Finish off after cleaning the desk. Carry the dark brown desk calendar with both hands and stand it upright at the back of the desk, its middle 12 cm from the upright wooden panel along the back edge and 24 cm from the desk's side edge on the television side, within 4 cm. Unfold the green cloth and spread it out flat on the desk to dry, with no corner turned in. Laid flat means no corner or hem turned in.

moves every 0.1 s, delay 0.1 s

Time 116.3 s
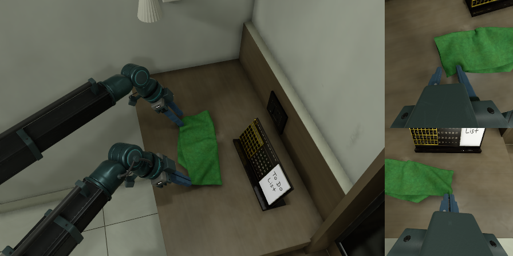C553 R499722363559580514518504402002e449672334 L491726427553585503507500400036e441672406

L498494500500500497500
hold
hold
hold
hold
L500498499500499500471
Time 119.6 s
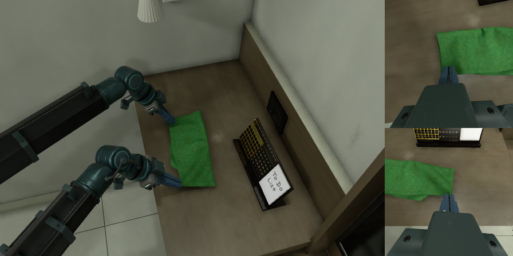C553 R492722362559580514518504402002e442672332 L484728427547588508517500401004e438672403

L496495501500500497500
L496496501500500498500
L497497500
L498497499
L499498500500500499500
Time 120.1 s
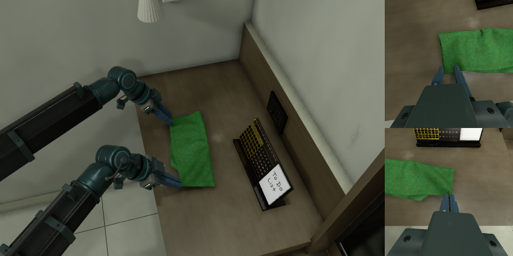C553 R492722362559580514518504402002e442672332 L482726427551585509517500401026e434672403

L499498500
hold
hold
L499501500500500502500
L499503500500500505500
L500505500499500506500
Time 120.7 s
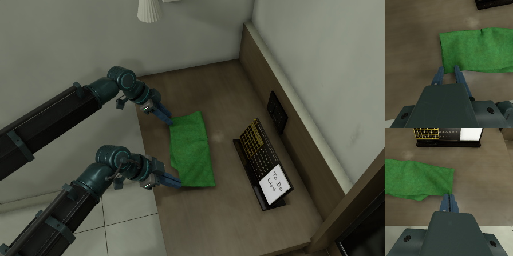C553 R492722362559580514518504402002e442672332 L482726428550586509517500401026e434672403

L500504500499500505500
L499502500500500503500
L499499500500500501500
hold
hold
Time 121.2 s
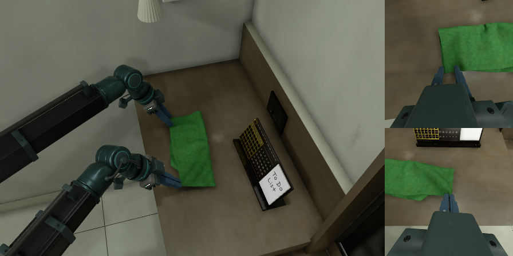C553 R492722362559580514518504402002e442672332 L482728428544589508517500401026e438672404

hold
hold
L499498499500500500497
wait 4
L500498500500500500497
hold
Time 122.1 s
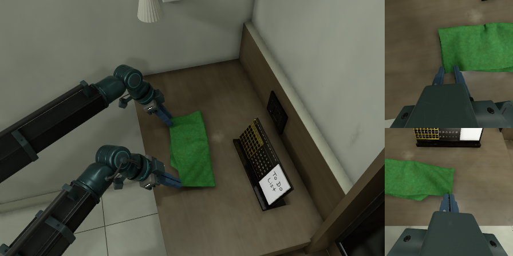C553 R492722362559580514518504402002e442672332 L482728428544589508517500401023e438672404

L499498500500500500497
hold
L499498499500500500497
hold
L500498499500500500497
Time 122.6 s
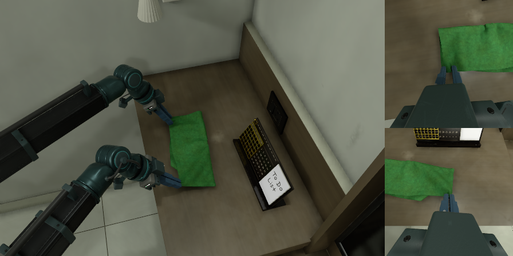C553 R492722362559580514518504402002e442672332 L482728428544590507517500401015e438672405

hold
L499498500501500500497
L499498500
L500498499500500500497
hold
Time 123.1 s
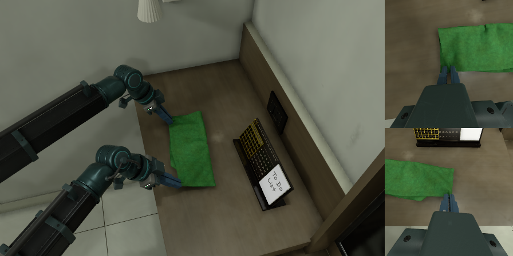C553 R492722362559580514518504402002e442672332 L482728428544590508517500401008e438672404

L499498500
hold
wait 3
R500496501501500498500 L501495500501500496500
R501492502502500496500 L502490501503500492500
R503488504503500493500 L502484502505499488500
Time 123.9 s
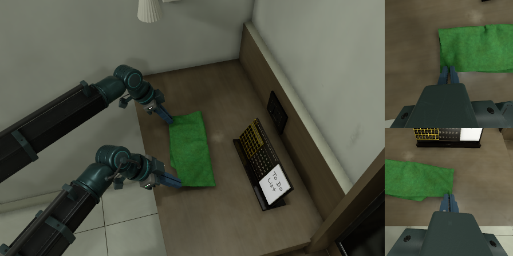C553 R492722362560579515518504402002e442672331 L482728428546589508517500401006e437672404

R505483507504499491500 L504478504506499485500
R506479513506498488500 L505474510507498483500
R507476517507497487500 L506470515508497482500
R509472520507497485500 L506467518509496481500
R510469523507497484500 L507464520509496481500
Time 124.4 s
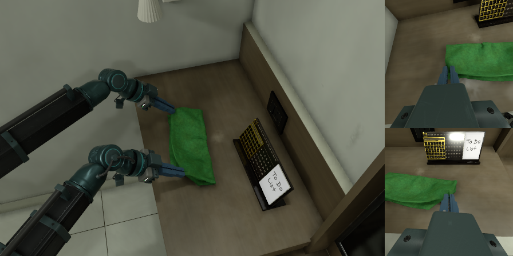C553 R495713367572565523522509403002e438672332 L485717433568571520521507403006e426672401

R510467525507496484500 L507462522509496481500
R510465525508496484500 L507460523509495481500
R511463525508496484500 L507458524509495481500
R512463526507496484500 L508457524509495482490
R516461528507496483500 L511457526509495482500
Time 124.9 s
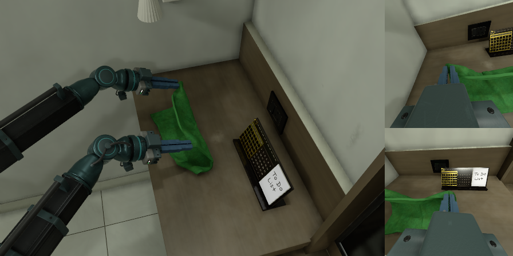C553 R501697381586538535531514406002e437672337 L489698445584540536533514407006e420672403

R519460529507496483500 L514457526508495482500
R521461529507496484500 L516458527508495483500
R522460529507497484500 L517459528508495484500
R524461530507497484500 L518460528508495484500
R525462530506497484500 L519461527507495485500
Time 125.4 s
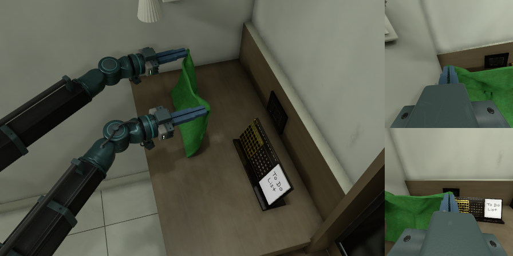C553 R512677397590507543542515410002e444672348 L496677460588507548546515413003e426672411

R527465528505498485500 L523465526507495486500
R529469526505499487500 L525468525507495488500
R526476520503500490500 L522475520506495491500
R517483513502500493500 L515482513504496494500
R508489505501500496500 L507489506
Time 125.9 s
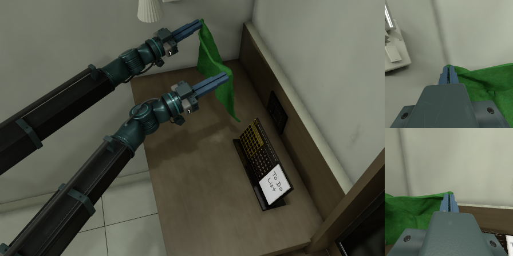C553 R527661412587482545548511413002e459672363 L508661475582482555557514419003e441672421

hold
hold
hold
hold
hold
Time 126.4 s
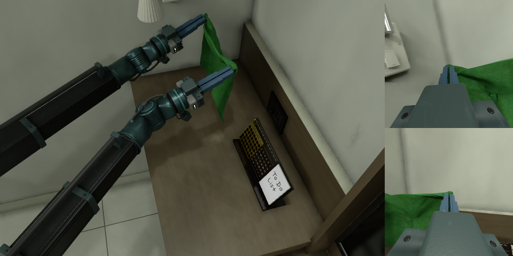C553 R529659414587479545548510413002e462672365 L510659476580479556559514420003e443672422

hold
hold
hold
hold
L499497499
